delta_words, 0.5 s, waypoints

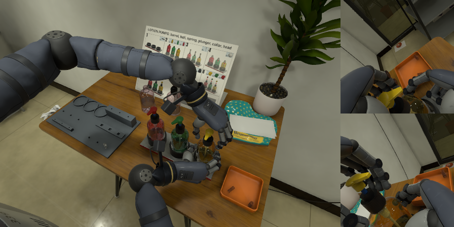R 105 521 330, 46 34 82, 87 0 -49, 53, tips 15 12 124, 24 80 125, 7 81 125, -10 43 56, -22 42 50. L 108 466 334, 0 100 0, -87 0 50, 52, tips 15 -13 124, 21 -80 125, 4 -80 125, -13 -81 122, -27 -83 109. Base. Camera 604, -1 72 69, 100 1 0

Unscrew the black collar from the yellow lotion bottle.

R right 0 tipaway 0 close 15t504544486i498476495m499479495r500500500l500500500 L left 1 tipaway 0 close 23t500487500i500513500m500512500r500513500l500513500 B500500500
